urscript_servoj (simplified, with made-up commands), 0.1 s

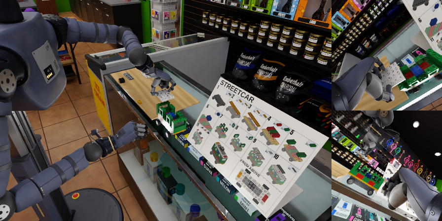R joints -2 35 -50 114 -93 -31 112, 452 -49 72, 78 37 -50, 45 21 87, 0, tips 21 44 80, 18 47 124, 6 43 74, -10 40 66, -22 39 60. L joints 72 38 -83 116 39 -99 99, 522 148 134, 0 0 -100, -90 -44 0, 30, tips 16 -16 108, 16 -78 108, 6 -44 66, -10 -41 60, -21 -40 54. Torso joints 864. Base. Camera 511 -748 674, 2 82 -58, 100 -3 0
right: servoj([-0.0340, 0.6099, -0.8761, 1.9856, -1.6207, -0.5478, 1.9590])
right: rq_move(255)
right: set_thumb([0.021, 0.044, 0.080])
right: set_index([0.018, 0.047, 0.124])
right: set_middle([0.006, 0.043, 0.074])
right: set_ring([-0.010, 0.040, 0.066])
right: set_little([-0.022, 0.039, 0.060])
left: servoj([1.2543, 0.6664, -1.4557, 2.0187, 0.6737, -1.7233, 1.7295])
left: rq_move(176)
left: set_thumb([0.016, -0.016, 0.108])
left: set_index([0.016, -0.078, 0.108])
left: set_middle([0.006, -0.044, 0.066])
left: set_ring([-0.010, -0.041, 0.060])
left: set_little([-0.021, -0.040, 0.054])
set_torso([0.864])
set_base([0.000, 0.000, 0.0000])

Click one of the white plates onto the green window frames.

right: servoj([-0.0341, 0.6093, -0.8761, 1.9867, -1.6197, -0.5470, 1.9568])
right: set_thumb([0.021, 0.045, 0.080])
right: set_index([0.017, 0.046, 0.124])
left: servoj([1.2461, 0.5724, -1.4734, 1.9537, 0.6450, -1.7295, 1.7517])
left: rq_move(185)
left: set_thumb([0.016, -0.019, 0.107])
left: set_index([0.016, -0.075, 0.107])
set_base([0.000, 0.000, -0.0003])
